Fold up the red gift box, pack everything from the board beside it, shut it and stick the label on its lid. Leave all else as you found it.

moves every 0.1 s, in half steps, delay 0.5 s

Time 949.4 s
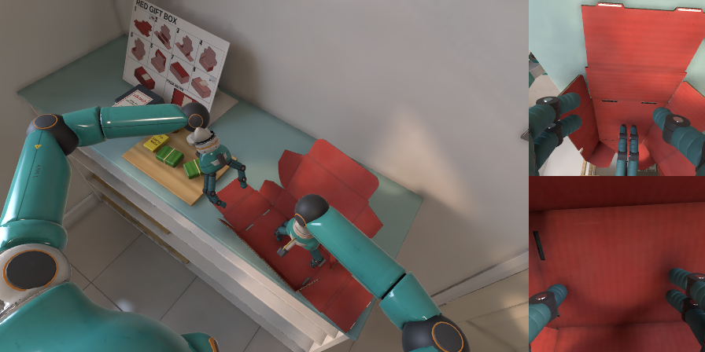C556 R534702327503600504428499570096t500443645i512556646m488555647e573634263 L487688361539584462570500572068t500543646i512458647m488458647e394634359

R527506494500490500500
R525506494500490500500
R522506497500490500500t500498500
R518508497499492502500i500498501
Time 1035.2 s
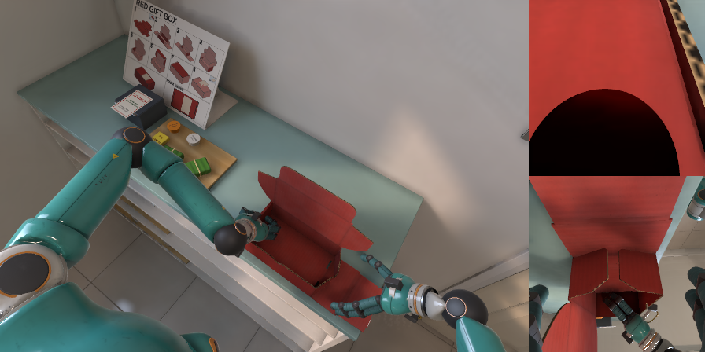C556 R563686301443572540443500418126t500425645i512574646m488574646e591637204 L511703349536574557417498555004t500514629i512493627m488493629e433640359

R484474503477536494500t500503500i500496500m500495500
R481476506477536494500t500503500i500496500m500495500 Lm500510496
R479478506477536494500t500503500i500496500m500495500
R476478509477538494500t500503500i500496500m500495500e499476542
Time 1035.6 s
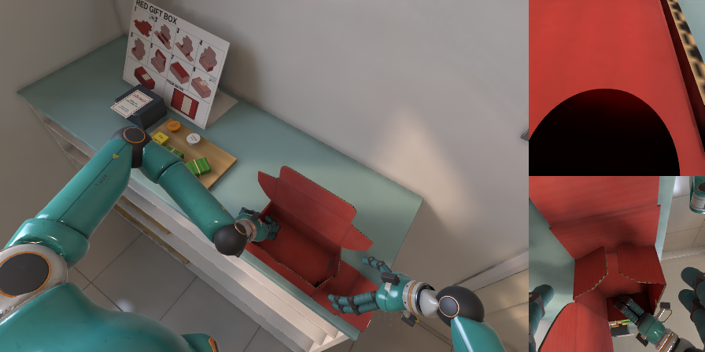C556 R562682301452578540430492429120t500430646i512567647m488567647e592632203 L511703349536574557417498555004t500514629i512493627m488493629e433640359

R474480515477538494500t500503500i500495500m500495500
R469484525478538495500t500504500i500495500m500495500
R462490534480538496500t500504500i500495500m500495500 Li500510493
R455492540481538494500t500504500i500495500m500495500
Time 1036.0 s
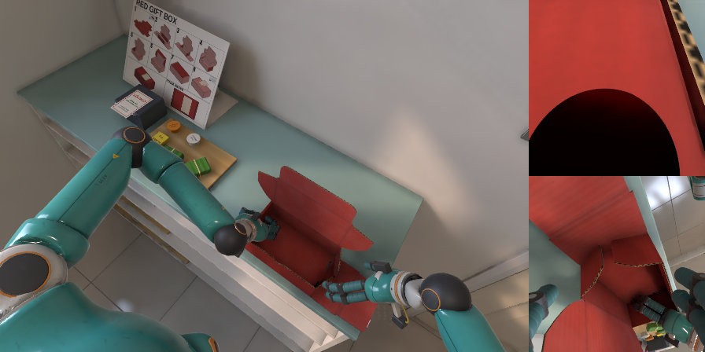C556 R558677301466587536413485453109t500435646i512562647m488560647e592626207 L511703349536574557417498555004t500514629i512493627m488493629e433640359

R450496543481540494500t500504500i500495500m500495500
R446500550483540494500t500504500i500495500m500495500
R444504555485540495500t500504500i500495500m500495500e460488603
R443504557485540495500t500504500i500495500m500495500
